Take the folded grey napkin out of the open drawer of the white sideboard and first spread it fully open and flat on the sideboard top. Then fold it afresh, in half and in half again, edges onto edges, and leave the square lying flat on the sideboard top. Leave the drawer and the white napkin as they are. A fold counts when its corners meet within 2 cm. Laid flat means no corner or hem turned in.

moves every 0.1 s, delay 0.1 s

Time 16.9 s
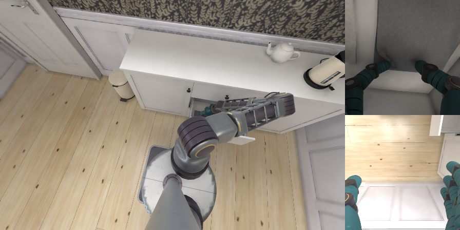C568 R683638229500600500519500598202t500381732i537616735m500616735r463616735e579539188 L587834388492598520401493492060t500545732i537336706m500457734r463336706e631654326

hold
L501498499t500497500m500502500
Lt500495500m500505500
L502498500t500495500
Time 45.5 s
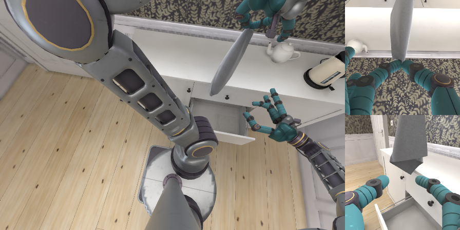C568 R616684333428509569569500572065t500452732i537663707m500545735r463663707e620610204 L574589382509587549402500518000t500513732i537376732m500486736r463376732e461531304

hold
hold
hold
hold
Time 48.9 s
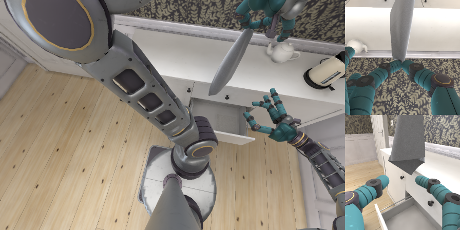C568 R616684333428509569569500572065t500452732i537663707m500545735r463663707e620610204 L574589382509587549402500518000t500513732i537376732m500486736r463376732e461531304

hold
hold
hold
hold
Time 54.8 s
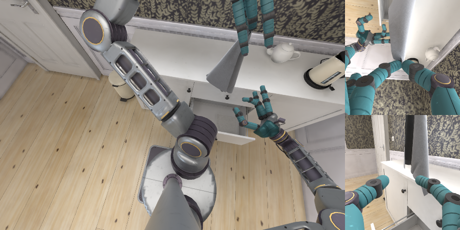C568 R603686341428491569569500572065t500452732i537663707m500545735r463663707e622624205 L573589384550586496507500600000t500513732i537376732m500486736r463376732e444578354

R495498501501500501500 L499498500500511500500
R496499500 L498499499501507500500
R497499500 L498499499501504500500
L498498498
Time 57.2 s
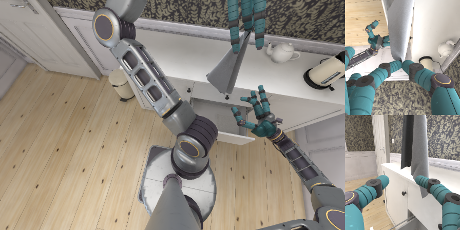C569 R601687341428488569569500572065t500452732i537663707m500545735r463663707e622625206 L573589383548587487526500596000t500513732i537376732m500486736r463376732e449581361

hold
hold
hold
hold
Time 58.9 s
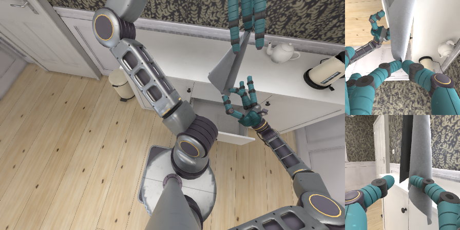C569 R585683358429476567569500573037t500465732i537659711m500531734r463659711e619634216 L573589383548587487526500596000t500513732i537376732m500486736r463376732e449581360

R492497506i500506494r500506494
R494497504i500505495r500505495
R496497501500500500500
Ri500504496r500504496
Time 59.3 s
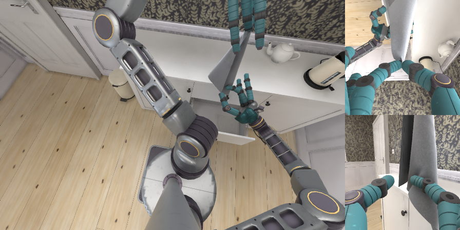C569 R581682361430476567569500572038t500465732i537660711m500531735r463660711e619634218 L573589383548587487526500596000t500513732i537376732m500486736r463376732e449581360

Ri500504496r500504496
hold
Ri500504496r500504496
Ri500504496r500504496
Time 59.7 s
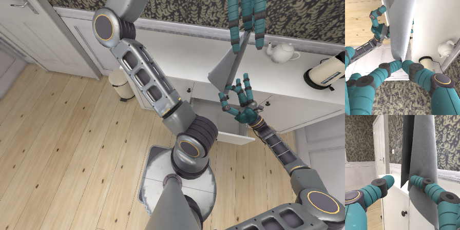C569 R581682361430476567569500572038t500465732i537659712m500531735r463659712e619634218 L573589383548587487526500596000t500513732i537376732m500486736r463376732e449581360

Ri500504496r500504496
Ri500504496r500504496
Ri500504496r500504496
Ri500508493r500504496
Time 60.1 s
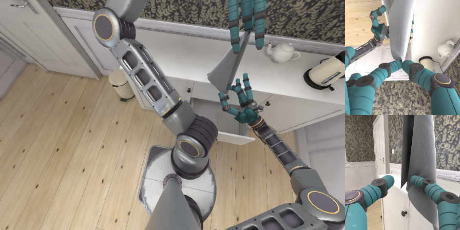C569 R581682361430476567569500572038t500465732i537656714m500531735r463656714e619634218 L573589383548587487526500596000t500513732i537376732m500486736r463376732e449581360

Rr500504497
Rr500505496
Ri500506494
Rr500506494
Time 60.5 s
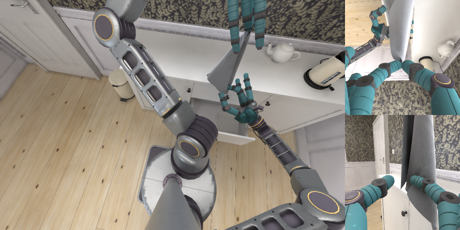C569 R581682361430476567569500572038t500465732i537661710m500531735r463656714e619634218 L573589383548587487526500596000t500513732i537376732m500486736r463376732e449581360

Ri500505496r500506494
Ri500504496r500506494
Ri500504496r500507494
hold
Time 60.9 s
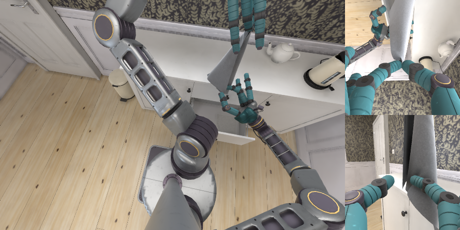C569 R581682361430476567569500572038t500465732i537663708m500531735r463657713e619634218 L573589383548587487526500596000t500513732i537376732m500486736r463376732e449581360

Rt500505500m500496500r500506494
R499498500m500495500
R498498500t500505500m500495500
R498498500t500505500m500495500
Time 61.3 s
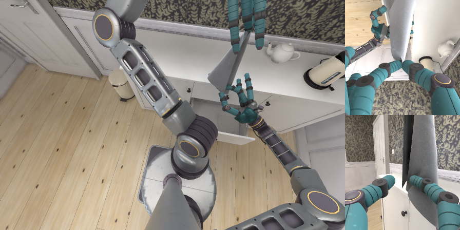C569 R581682361430476567569500572032t500468732i537664706m500528735r463660711e619634218 L573589383548587487526500596000t500513732i537376732m500486736r463376732e449581360

R498498500t500505500m500495500
R498498500t500505500m500495500
R497498500t500505500m500495500
R498498500t500505500m500495500
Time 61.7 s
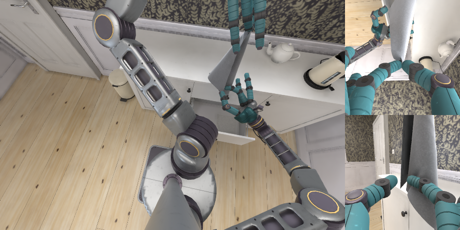C569 R581682362430476567569500573021t500474732i537664706m500523735r463657713e619634219 L573589383548587487526500596000t500513732i537376732m500486736r463376732e449581360

Rt500505500m500495500e499498506
Rt500505500m500495500
Rt500505500m500495500
Rt500505500m500495500
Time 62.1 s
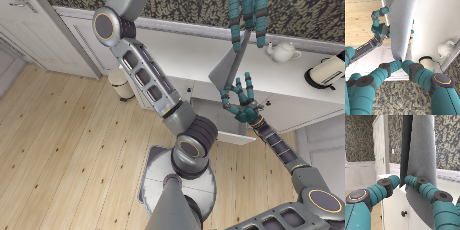C569 R580680362430476567569500572009t500479732i537664706m500517735r463657713e619631219 L573587383548587487526500596000t500513732i537376732m500486736r463376732e450580360

Rt500505500m500495500
Rt500505500m500495500
Rt500505500m500495500
Rt500505500m500494500
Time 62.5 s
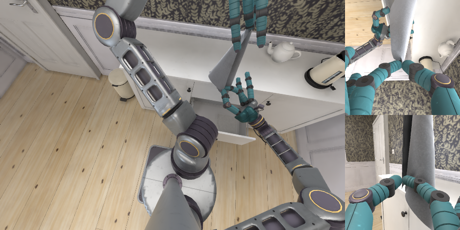C569 R581680362430476567569500572000t500485732i537664706m500511735r463657713e619631219 L573587383548587487526500596000t500513732i537376732m500486736r463376732e450580360

Rt500506500
Rt500506499
Rt500506497i500498502m500489495r500506495
Rt500511495i500490508m500481492r500501499
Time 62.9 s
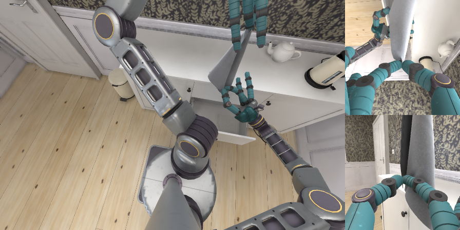C569 R580680362430476567569500572000t500487733i537664706m500511737r463657713e619631220 L573587383548587487526500596000t500513732i537376732m500486736r463376732e450580360

Rt500515493m500475488r500495504
Ri500490508r500489509
Ri500490507r500490508
Ri500490507r500490507
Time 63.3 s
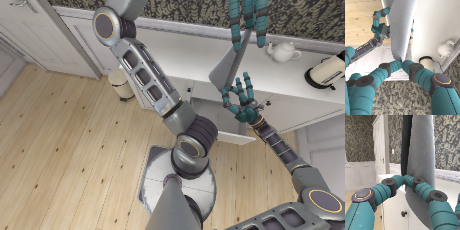C569 R580680362430476567569500572000t500488733i537653715m500510736r463652717e619631219 L573587383548587487526500596000t500513732i537376732m500486736r463376732e450580360

Ri500489507r500492505
Ri500489507r500495503
Ri500489506r500492505
Ri500489506r500491505
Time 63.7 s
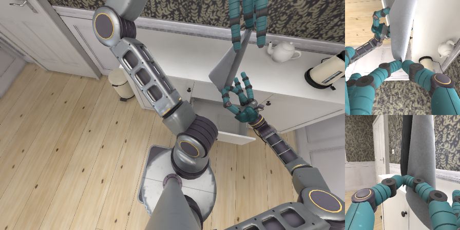C569 R580680362430476567569500572000t500488733i537640724m500510736r463643723e619631220 L573587383548587487526500596000t500513732i537376732m500486736r463376732e450580360

Ri500489506
Ri500491505r500495503
R499497499i500493503r500495502 L499498500
R501490497498502499500r500495502 L502496503500498499500
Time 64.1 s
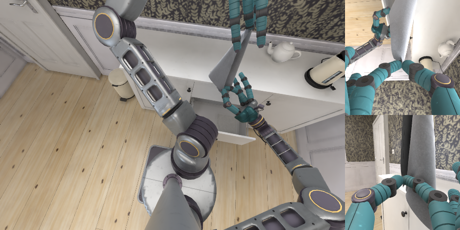C569 R580680362430476567569500572000t500488733i537627731m500510736r463634729e619631220 L573587383548587487526500596000t500513732i537376732m500486736r463376732e450580360

R504481495496504499500i500498501 L507493508500494499500
R508468492493506498500r500495502 L512489514501490499500
R511460490491507496500r500495502 L516486519501487499500
R512454490490508495500 L518485521501485499500
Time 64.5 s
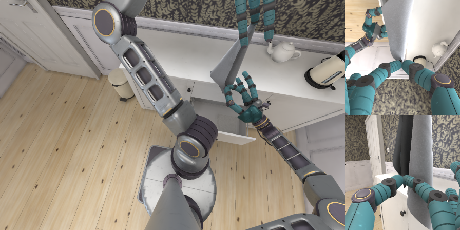C569 R583671360435482573574504567000t500488733i537624732m500510736r463627731e620621213 L577585389550586492516500599000t500513732i537376732m500486736r463376732e451576359

R512454490490508495500 L519486522501484499500
R512455491490508496500e485435476 L520486523502484498500
R513456492490508496500e480436480 L521487525503484498500
R514456494491508496500e476440483 L523491527503484498500
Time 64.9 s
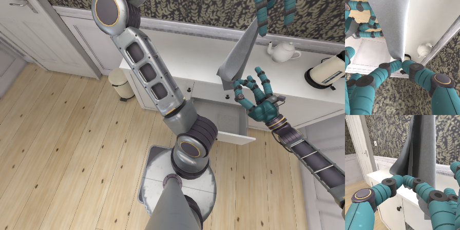C568 R590653357445498583583510555000t500488733i537624732m500510736r463624732e616592199 L586579399550586503494500600000t500513732i537376732m500486736r463376732e457566357

R515456496491508496500 L526494528502484498500
R517460499491508496500 L528498529502484497500
R517462502491508496500 L529501529503484497500
R517466504491507496500 L529504529503485498500e520484498
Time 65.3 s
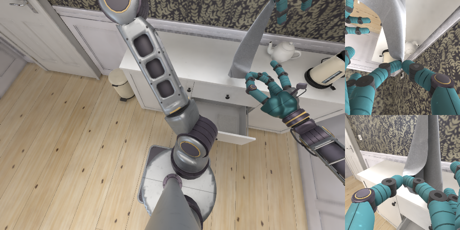C568 R598637357457514589590512541000t500488733i537624732m500510736r463624732e604567191 L598578412549586515471500596000t500513732i537376732m500486736r463376732e466556355

R517468505491507496500 L529506528503486498500e523485500
R517470506492507496500 L530508529503486498500
R517471507492508496500 L529509528503487498500
R517472507492508496500 L529508527503488497500
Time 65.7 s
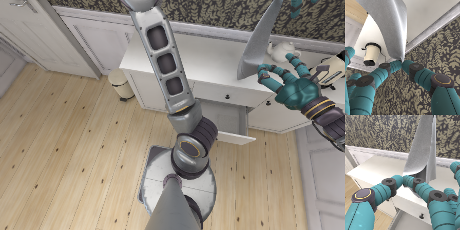C569 R606624359468528590595513530000t500488733i537624732m500510736r463624732e591549191 L611582425545586525452500588000t500513732i537376732m500486736r463376732e478548354

R517473508492508496500 L529508528503487497500
R517475509492508496500 L528509529503487498500
R517477510492508496500 L529509528503487498500e537486498
R518479512492508496500 L528510529503487498500e539488498
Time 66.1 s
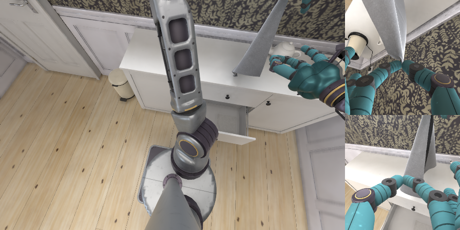C569 R614614363479540589598511518000t500488732i537624732m500510736r463624732e578538196 L624587438540585534436499577000t500513732i537376732m500486736r463376732e494541353

R517482515492508496500t500500499i500502499m500499498r500502499 L527511529503488498500e541489497
R515486514494506497500i500518490r500518491 L523509525503490498500e536492496
R512491513496505497500i500527485r500527485 L518506520503493498500e530493495
R511494511496504497500t500508497i500518490m500487494r500517490 L514505518503494498500e526497498
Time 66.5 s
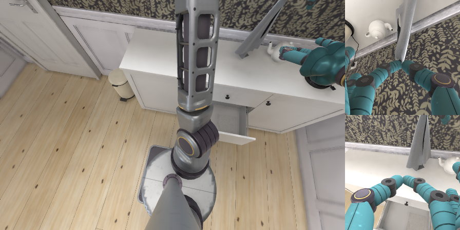C569 R622608368489550586599509508000t500487732i537634727m500512736r463635727e569533205 L635593450535585541424499565000t500513732i537376732m500486736r463376732e512536352

R509494512497504498500t500506498i500489506m500489496r500492505 L513504518503495498500
R510496513497504498500t500504499i500489507m500493497r500490506 L513506518503495498500
R510498514497504498500t500502499i500496502m500495498r500496502 L513506518502495498500
R511498514497504498500t500502499i500510494m500496498r500508495 L513506518502495498500e516518522
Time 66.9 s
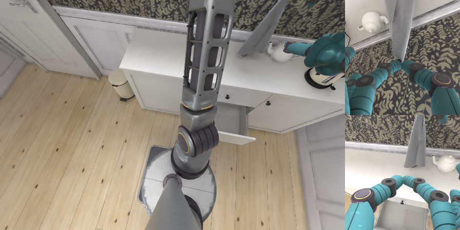C569 R628607374494555584600507502000t500488732i537635727m500511736r463637726e566534214 L642596458532584545419499559000t500513732i537376732m500486736r463376732e523536354

R512498516496504497500t500502499i500513492r500512492 L514508520502494499500e516527531
R513499518496505497500t500502499i500511493m500495498r500510493 L516510522502493499500e519534535
R514500521495505497500 L519512525502493499500e524539536
R517501522495506497500i500502499r500502499 L521513528502492498500e531545536
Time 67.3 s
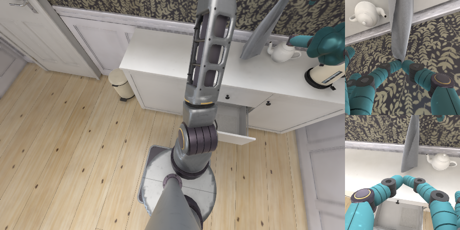C569 R634607381500560580600505496000t500487732i537649719m500512736r463648719e564536224 L648600468528583548414499551000t500513732i537376732m500486736r463376732e530546365

R517499523495506497500i500499500r500500501 L521513528502491498500e536544531
R514499520496505497500i500498501r500498502 L518512524502492499500
R510498515497504497500i500498501 L514508518502494499500
R507498509498503498500 L509503511503496499500
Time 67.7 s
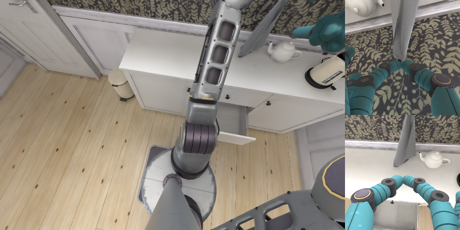C569 R641608390507566575599502489000t500487732i537648719m500512736r463649719e561543238 L657607479523583550409500541000t500513732i537376732m500486736r463376732e544563375

R503498505499502498500t500501499i500499501r500499500 L504500506
Rr500499500 L501499502
Rr500499500
Ri500499501m500496498r500499501
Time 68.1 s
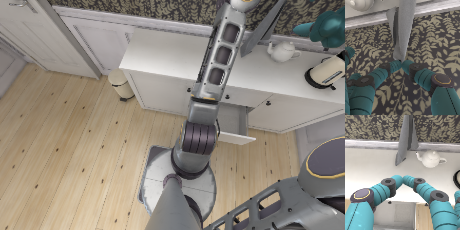C569 R643608393509567573599500487000t500487732i537647720m500511735r463647720e561546244 L659608482522582553408500539000t500513732i537376732m500486736r463376732e550566376

Rt500502499i500498501
Rr500499501
hold
hold
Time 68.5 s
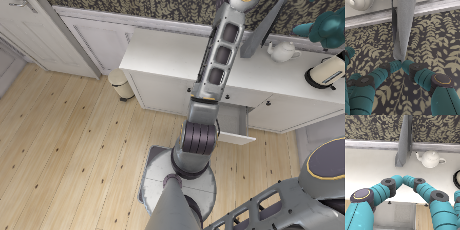C569 R643608393510567573599500487000t500487732i537645721m500511735r463646721e561545244 L659608482522582553408500539000t500513732i537376732m500486736r463376732e549566376

Rt500501499
hold
hold
L498498499500499500500
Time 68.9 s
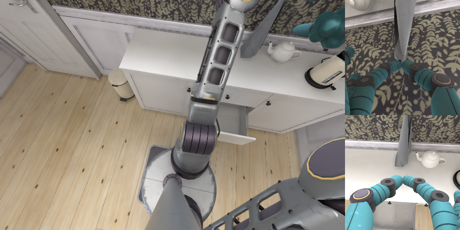C569 R643608393510567574599500487000t500486731i537645721m500511735r463646721e561545244 L659608482522582553408500539000t500513732i537376732m500486736r463376732e549566376

Rm500497498
hold
hold
hold
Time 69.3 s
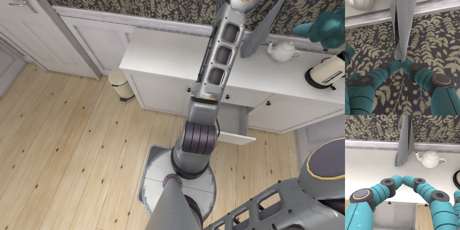C569 R643608393510567573599500487000t500486731i537645721m500511735r463646721e561545244 L659608482522582553408500538000t500513732i537376732m500486736r463376732e550566376

hold
hold
hold
hold
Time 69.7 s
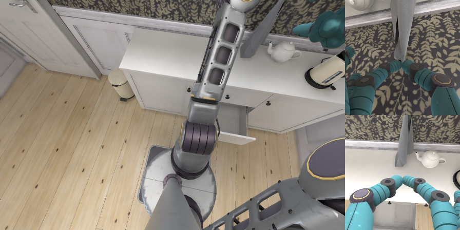C569 R643608393510567573599500487000t500487731i537645721m500511735r463646721e561545244 L659608482522582553408500538000t500513732i537376732m500486736r463376732e550566376

hold
hold
hold
hold
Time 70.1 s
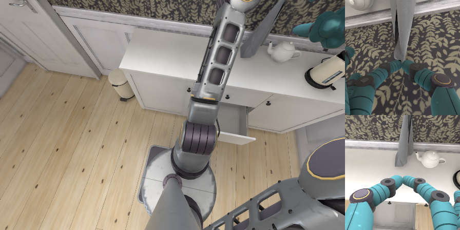C569 R643608393510567573599500487000t500487731i537645721m500511735r463646721e561545244 L659608482522582553408500538000t500513732i537376732m500486736r463376732e550566376

hold
hold
hold
Rt500501499
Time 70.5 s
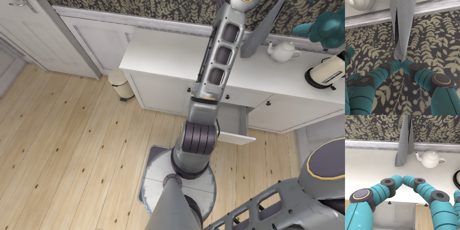C569 R643608393510567573599500487000t500487731i537645721m500511735r463646721e561545244 L659608482522582553408500538000t500513732i537376732m500486736r463376732e550566376

hold
hold
R498500492502499501500m500497499e507496495 L493490494500502500500e495495502
R497503484504497501500t500494500i500504497m500504500r500504497 L488482489500504500500
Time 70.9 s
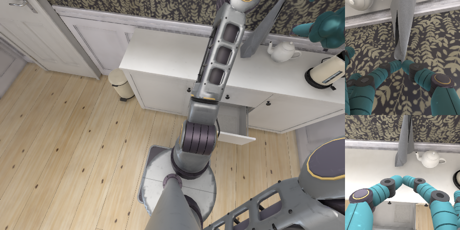C569 R643608393510567574599500487000t500486731i537645721m500511734r463646721e561545244 L659608482522582553408500538000t500513732i537376732m500486736r463376732e550566376

R496506474506494502500t500481501i500512491m500518501r500512491 L480471483500507500500
R495509468507492503500t500481500i500516488m500527501r500517487 L475466479499509500500
R496510466508492503500t500476500m500524500r500514489 L473464479499509500500
R496510466508491504500t500484500i500509493 L474464480498509501500
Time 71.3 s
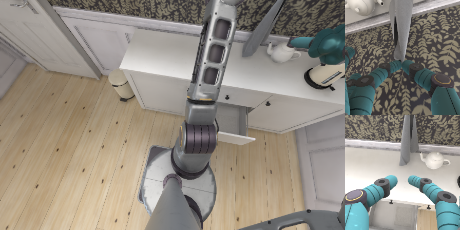C569 R642613383502560580600502495033t500470731i537658711m500531735r463660711e567542231 L651598475527582551412499548000t500513732i537376732m500486736r463376732e538558374

R496511467507491504500t500491501m500505500 L473465480498509501500
R496512468507491504500m500501500 L473467480498509501500
R492512469507491504500 L471469477499508501500
R492514471507491504500m500499500 L470473474498508501500e474494495
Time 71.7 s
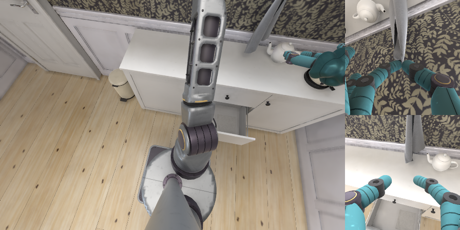C569 R640619370491551585600506507053t500458732i537665706m500540735r463664707e578543214 L641584466534582546420499560000t500513732i537376732m500486736r463376732e525551369

R491517474507491504500t500501500 L469477471498508501500e470500499
R490520478507492504500 L468483471498509501500e468504501
R489521481508491504500t500501500m500499500 L469488472498512502500e469508502
R489520484509490505500t500501500 L469491472497516502500e472513506
